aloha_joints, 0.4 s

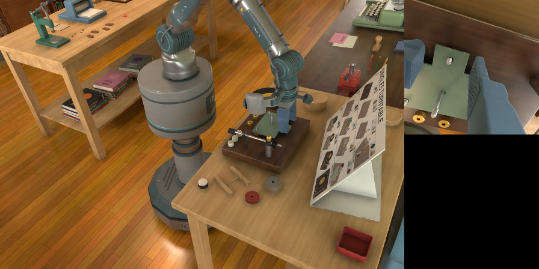R joints 36 38 94 1 48 163, 507 -344 79, 0 1 -100, -33 -94 -1, 55. Torso joints 133. Base. Camera 540 -1332 876, -25 73 -63, 97 24 -10
[0.630, 0.668, 1.642, 0.013, 0.835, 2.838, 0.61, 0.133, 0.000, 0.000, 0.000]

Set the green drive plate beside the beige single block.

[0.628, 0.668, 1.648, 0.008, 0.823, 2.836, 0.61, 0.133, 0.000, 0.000, 0.000]
